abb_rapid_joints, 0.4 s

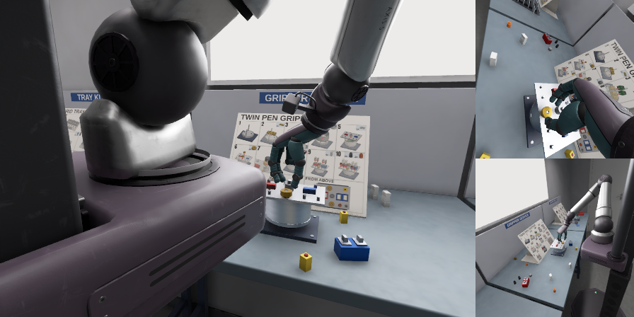R joints 70 46 60 124 -3 29 -88, 392 -4 136, 0 0 -100, 33 94 0, 31, tips 15 24 125, 24 69 125, 6 70 126, -10 40 66, -22 39 60. Torso joints 786. Base. Camera -107 -240 311, 78 58 -23, 60 -80 1
MoveAbsJ [70.3,45.7,59.8,124.1,-2.7,28.8,-88.2], vmax, fine, tool0;
g_MoveTo 31.0;
Set_thumb [15.2,23.6,124.8];
Set_index [23.9,69.4,125.1];
Set_middle [6.2,69.7,125.5];
Set_ring [-9.8,39.8,65.8];
Set_little [-21.5,39.0,59.7];
Set_torso [785.6];
Set_base [0.0,0.0,0.0];

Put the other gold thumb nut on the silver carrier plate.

g_MoveTo 60.5;
Set_thumb [15.1,-8.2,124.0];
Set_index [16.8,102.9,124.2];
Set_middle [5.9,45.1,86.6];
Set_ring [-9.8,39.7,65.3];
Set_little [-21.4,39.0,59.7];
Set_base [-0.1,-0.1,0.0];
